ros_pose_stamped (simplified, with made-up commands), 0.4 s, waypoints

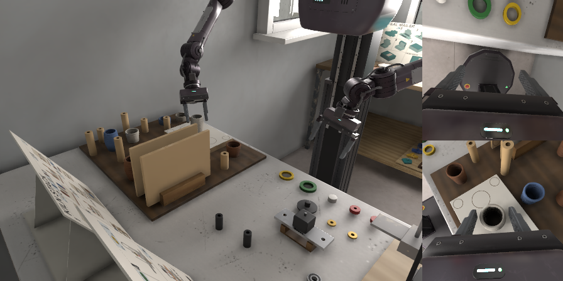R 428 -332 805, 30 56 -77, 88 -48 0, 64. L 214 115 789, 22 -19 -96, 5 -98 20, 110. Base. Camera 1106 540 1322, -57 -66 -49, -75 66 -1
right_pose: {position: {x: 0.4275, y: -0.3315, z: 0.8051}, orientation: {x: -0.808, y: -0.481, z: -0.292, w: 0.176}}
right_gripper: {position: 0.0638}
left_pose: {position: {x: 0.2137, y: 0.1146, z: 0.7892}, orientation: {x: 0.989, y: 0.035, z: 0.107, w: 0.097}}
left_gripper: {position: 0.1100}
base: {forward: 0.0000, left: 0.0000, turn_left: 0.000}

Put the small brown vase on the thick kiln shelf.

right_pose: {position: {x: 0.4516, y: -0.3565, z: 0.8663}, orientation: {x: -0.844, y: -0.421, z: -0.297, w: 0.149}}
right_gripper: {position: 0.0769}
left_pose: {position: {x: 0.2133, y: 0.1148, z: 0.7894}, orientation: {x: 0.989, y: 0.035, z: 0.107, w: 0.097}}
